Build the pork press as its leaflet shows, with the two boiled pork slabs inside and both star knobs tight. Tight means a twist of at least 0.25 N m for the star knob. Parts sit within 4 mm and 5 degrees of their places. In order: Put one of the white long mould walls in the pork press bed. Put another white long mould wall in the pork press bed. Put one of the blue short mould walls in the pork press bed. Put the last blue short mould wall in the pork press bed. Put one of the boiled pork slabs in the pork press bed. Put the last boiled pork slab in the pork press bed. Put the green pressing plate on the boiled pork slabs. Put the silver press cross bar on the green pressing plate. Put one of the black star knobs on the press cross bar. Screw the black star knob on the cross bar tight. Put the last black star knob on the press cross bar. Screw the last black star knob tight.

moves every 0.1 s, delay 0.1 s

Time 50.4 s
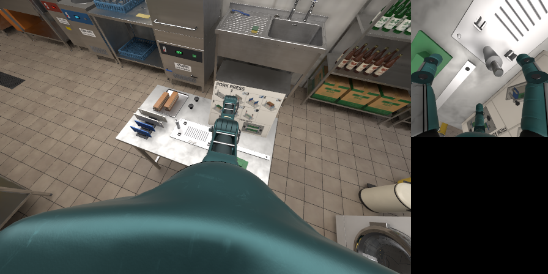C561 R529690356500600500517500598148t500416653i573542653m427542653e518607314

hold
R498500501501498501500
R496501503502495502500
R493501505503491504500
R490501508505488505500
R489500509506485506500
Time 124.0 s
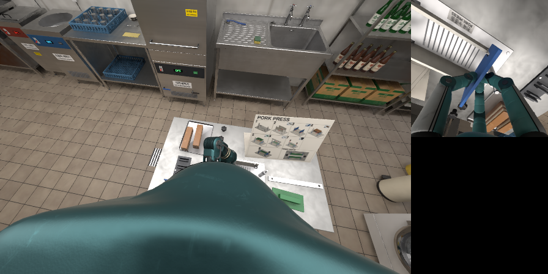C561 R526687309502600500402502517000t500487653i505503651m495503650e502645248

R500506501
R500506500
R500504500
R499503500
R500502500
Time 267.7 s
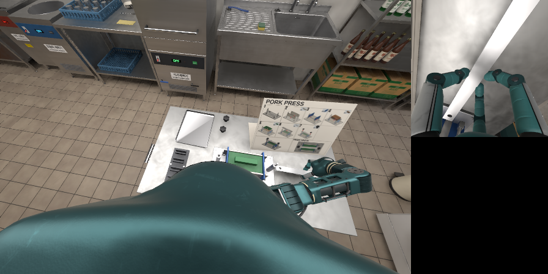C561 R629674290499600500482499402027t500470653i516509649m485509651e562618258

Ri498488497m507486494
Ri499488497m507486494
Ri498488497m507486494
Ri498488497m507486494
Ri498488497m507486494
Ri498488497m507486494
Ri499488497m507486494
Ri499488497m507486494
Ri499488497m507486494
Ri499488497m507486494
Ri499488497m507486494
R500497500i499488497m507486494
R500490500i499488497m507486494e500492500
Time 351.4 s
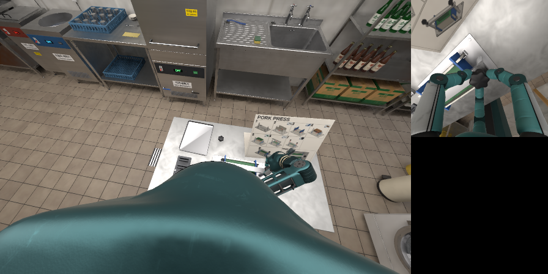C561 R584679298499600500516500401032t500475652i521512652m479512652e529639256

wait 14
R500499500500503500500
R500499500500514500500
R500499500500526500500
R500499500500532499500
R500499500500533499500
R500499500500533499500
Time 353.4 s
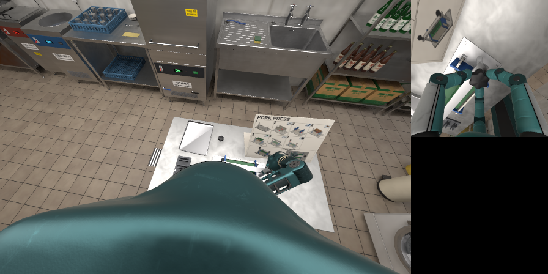C561 R584679298499600500480500402031t500475652i521512652m479512652e523641255

R500499500500530500500
R500499500500519500500
hold
hold
R500500500500500500500m510494495
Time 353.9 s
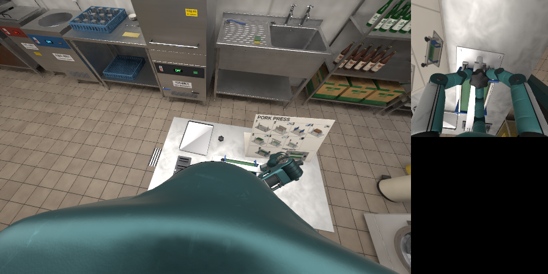C561 R584679298499600501448500414031t500476652i521512652m479512652e520642254

Rt500503499i495497498m505497498
Rt500499500i500500501m500500501
Ri501501500m499501500
Rt500498500i501501500m499501500
Rt500498500i502501499m498501499
Rt500497500i503502500m497502500
Ri503502500m497502500
Rt500498500i503502500m497502500
Rt500498500
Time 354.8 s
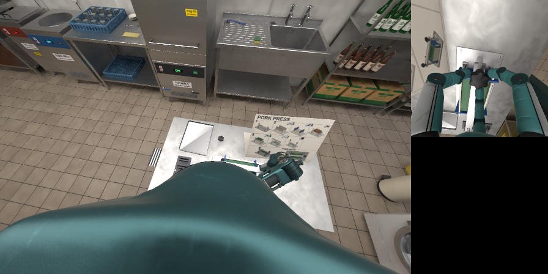C561 R584679298499600501448500414041t500471652i525514652m475514653e520642254

hold
hold
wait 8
R500500500500497500500
R500500500500486500500
R500500500500474500500
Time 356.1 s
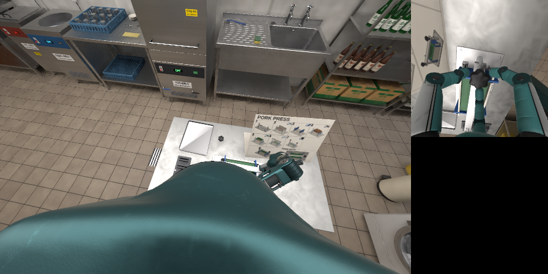C561 R584679298499600500455500411044t500469652i526515652m474515652e520642254

R501500500500471500500
R500500500500481500500
hold
hold
R500500500
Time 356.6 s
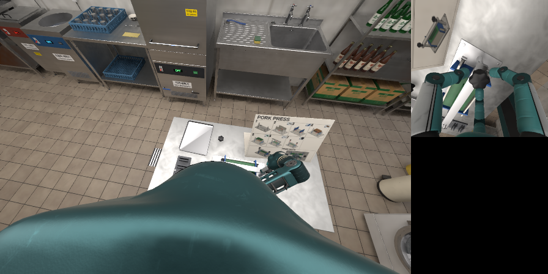C561 R583679298499600500481500402044t500469652i526515652m474515652e523641255

hold
hold
hold
Rt500503500i497499500m503498500
Rt500504500i496498500m504498500
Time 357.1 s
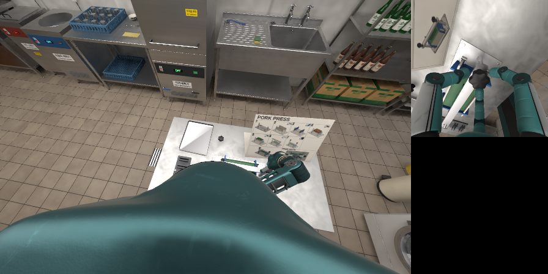C561 R584679298499600500481500402044t500470652i526515652m474515652e524641255

Rt500504500m504498500
Rt500504500i496498500m504497500
Rt500501500i498499499m502499499
Rt500504498i494496497m506496497
Rt500507497i490494495m511494495
Rt500509497i489494495m512493495
R500499500t500508497
Ri490494496
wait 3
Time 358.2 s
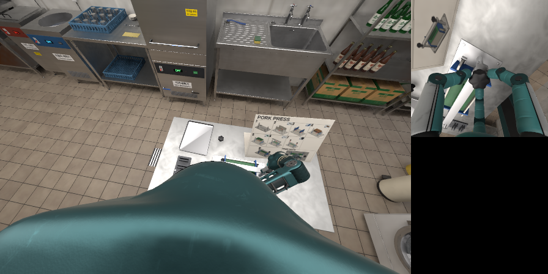C561 R584679298499600500481500402036t500473652i523513652m477513652e524641255

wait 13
R500499500500503500500
R500499500500514500500
R500499500500526500500
R500499500500529500500
R500499500500519500500
hold
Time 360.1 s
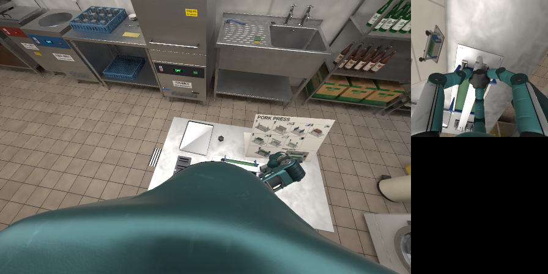C561 R584679298499600500451500413036t500474652i523513652m477513652e520642254

hold
R500500500500500500500m510494495
Rt500503499i495497498m505497498
Rt500499500i500500501m500500501
Rt500499500i501501500m499500500
Rt500498500i502501500m499501500
Rt500498500m498501499
Ri501501500
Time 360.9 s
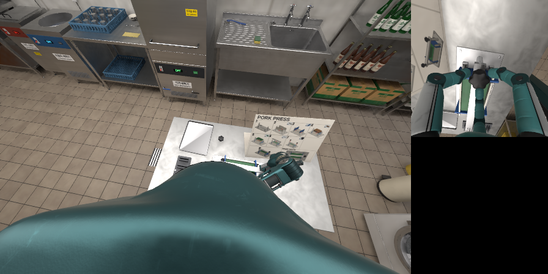C561 R584679298499600501448500414042t500470652i525514652m475515652e520642254

hold
Ri501501500m499501500
Rt500499500
Ri502501500
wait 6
R500500500500497500500
R500500500500486500500
R500500500500474500500
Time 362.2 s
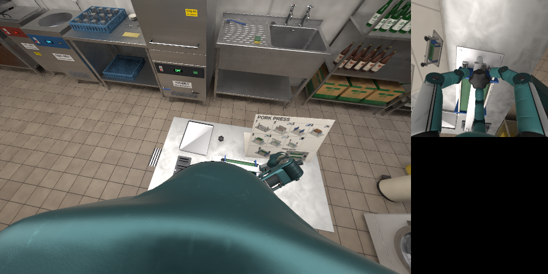C561 R584679298498600500455500411045t500469652i527516652m474515652e521642254

R500500500500468500500
R500500500500467500500
R501500500500467500500
R500500500500470501500
R500499500500482501500
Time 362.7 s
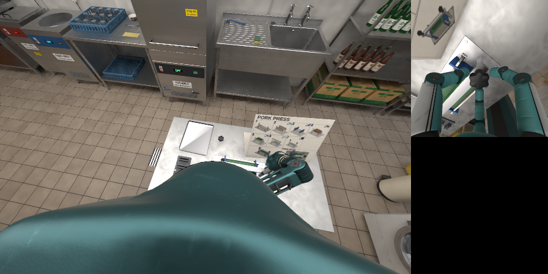C561 R584679298499600499510499400045t500469652i527516652m474515652e528640256

hold
R500500500500499500500
hold
hold
hold
hold
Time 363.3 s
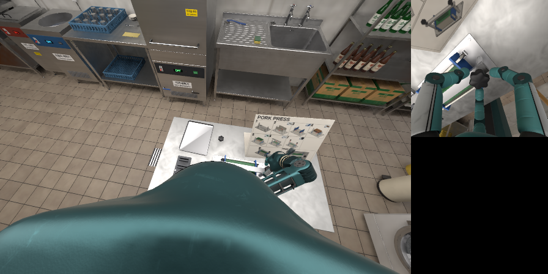C561 R584679298499600499516500401045t500469652i527516652m474515652e529639257

Rt500503500i498499500m502499500
Rt500504500i496498500m503498500
Rt500504500
Rt500504500i496498500m503498500
Rt500504500i496498500m503498500
Rt500504500i496498500m503498500
Rt500499500i496498500m504498500
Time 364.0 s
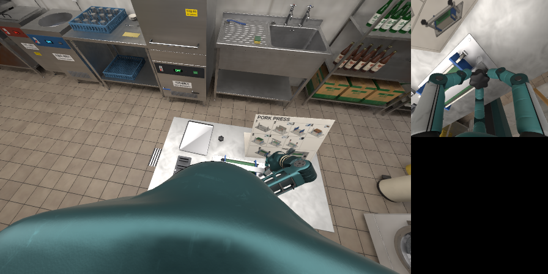C561 R584679298499600499516500401034t500475652i522513652m478513652e529639257

Rt500502499i498499499m502499499
Rt500505498i494497497m506497497
Rt500509497i490494495m510494495
Rt500509497i489494495
Rm510494496
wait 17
R500500500500503500500
R500500500500514500500
R500500500500526500500
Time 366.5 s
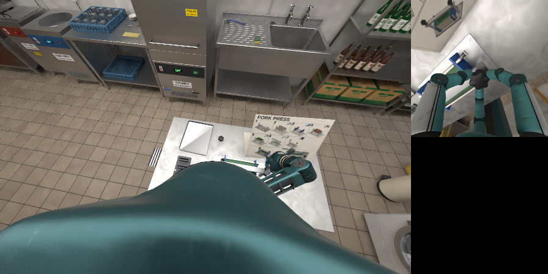C561 R584679298498600499512500401031t500476652i520512652m479512652e528640256

R499500499500532500500
R499500499500533500500
R500500500500533500500
R500500500500530500500
R499500500500519499500
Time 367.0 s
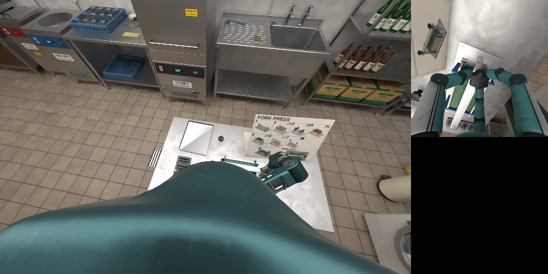C561 R584679298498600501458500409031t500476652i520512652m479512652e521642254

hold
R500500500
hold
Rt500506498i493496497m507496497
Rt500502499i498499499m502499499
Rt500499500i501500500m499500500
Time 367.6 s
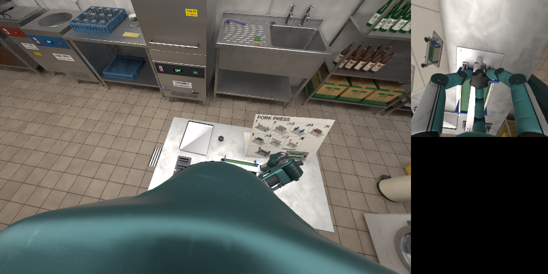C561 R584679298499600501448500414034t500475652i522512652m478513652e520642254

Rt500498500i501501500m499501500
Rt500498500i502501500m498501500
Rt500498500i502501500m498501500
Rt500496500i503502500m497502500
Ri503502500
Rt500497500i503502500m498501500
Rm498501500
hold
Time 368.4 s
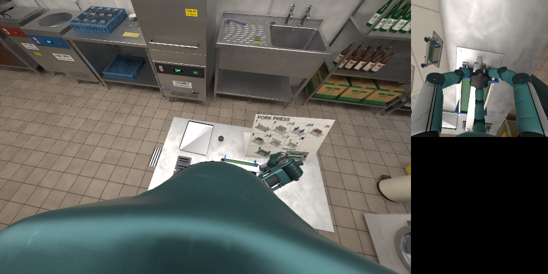C561 R584679298499600501448500414044t500469652i526515652m474515652e520642254

hold
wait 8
R500499500499496500500t500497500i503501500m498501500
R500498500499490499500
R500499500500477499500
R500500500500464500500
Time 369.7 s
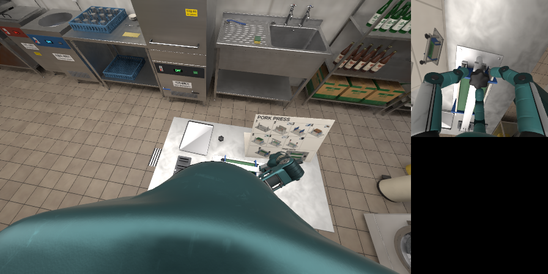C561 R584678298500600500462500408049t500467652i529517652m472516652e521642255

R500500500500457500500
R501499500500456500500
R500500500500456501500
R500500500500459501500
R500500500501473501500
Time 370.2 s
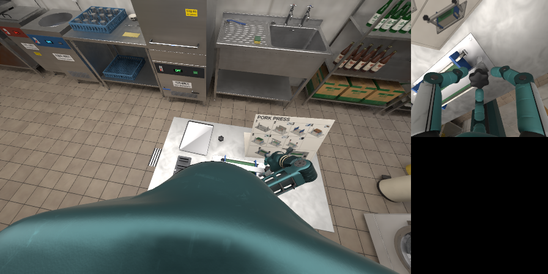C561 R584678298500600499536499407050t500467652i529517652m471517652e531638258

R500499500
hold
hold
Rt500503500i498499500m502499500
Rt500505500i496498500m504498500
hold
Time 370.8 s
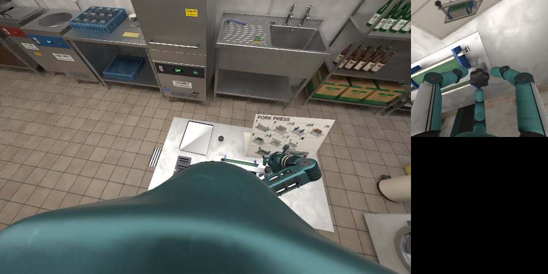C561 R584678298499600500545500411048t500468652i528516652m472516652e533638258

Rt500505500i496498500m504498500
Rt500505500i496498500m504498500
Rt500505500i496498500m504498500
Rt500505500i496498500m504498500
Rt500499500i496498500m504498500
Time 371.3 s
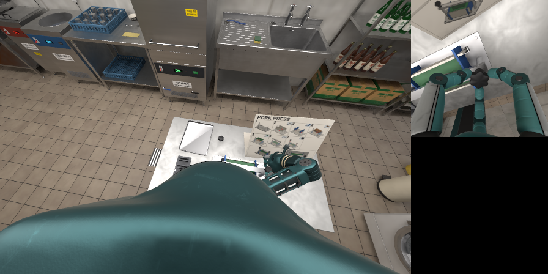C561 R584678298499600500544500410035t500475653i523513652m478513652e533638258

Rt500499500i496498500m504498500
Rt500504499i497498499m503498499
Rt500509497i493496496m507496496
Rt500512496i488493494m512493494
hold
hold
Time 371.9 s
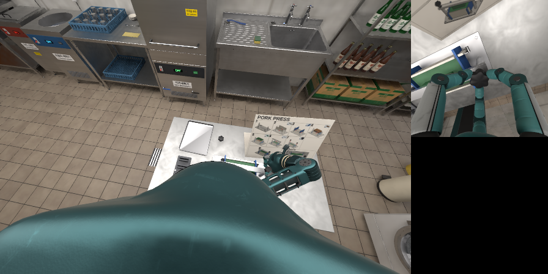C561 R584678298499600500544500410031t500476652i521512652m480512652e533638258

R500500499500516500500
R500500499499533500500
R500500499499543499500
R500500500500544499500
R500500499500544499500
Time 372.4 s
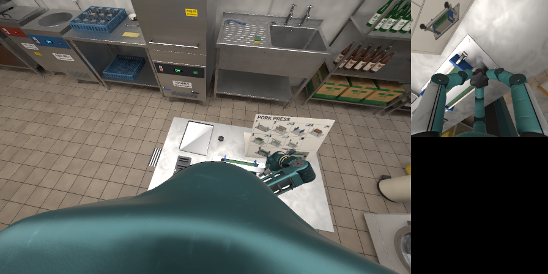C561 R584678298499600500494500400030t500476652i520512652m480512652e526641255

R500500499500543500500
R500500500499543500500
R500500500499541499500
R500500500500526499500
R500500499500510499500
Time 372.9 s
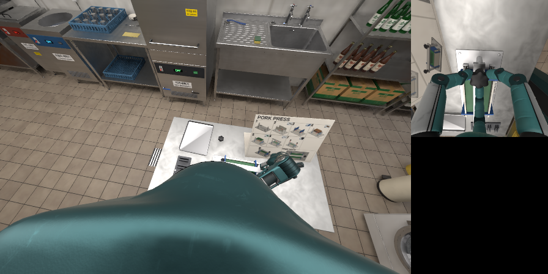C561 R584678298500600500433500426030t500476652i521512652m480512652e518642254

R501500499500502500500
hold
Rt500510496i488495495m512494495
Ri488495495m512495495
Ri488495495m512495495
Ri488495495m512495495
Ri488495495m512495495
Ri488495495m512495495
Ri488495495m512495495
Ri488496495m512495495
Ri488496495m512495495
Ri488496495m512495495
Rt500508497i491497496m510496496
Rt500503499i497499499m503499499
Rt500499500i501500500m499500500
Rt500499500i501501500m499501500
R500500500t500498500i502501500m499501500
R500500500t500498500i502501500m498501500
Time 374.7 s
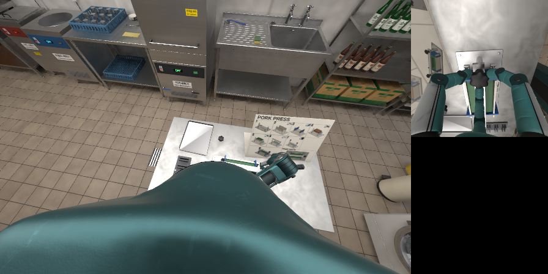C561 R584678298500600500431500427035t500474653i522513652m477513652e518643254

Rt500494500i505503500m495503500
Rt500493500i505503500m494503500
Rt500495500
Rm498501500
R500500500500496500500
R500500500500477500500i501501500
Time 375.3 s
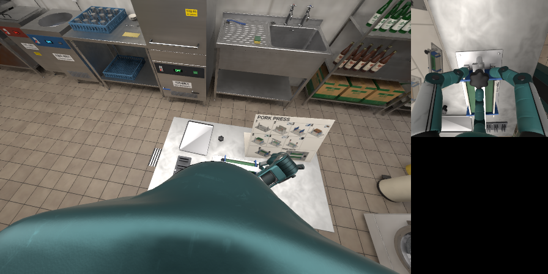C561 R584678298500600500431500427048t500468653i527516652m472516652e518643254

R500500500500457500500
R500500500500445500500
R501500500500442500500
R501500501501442501500
R501499501501446501500
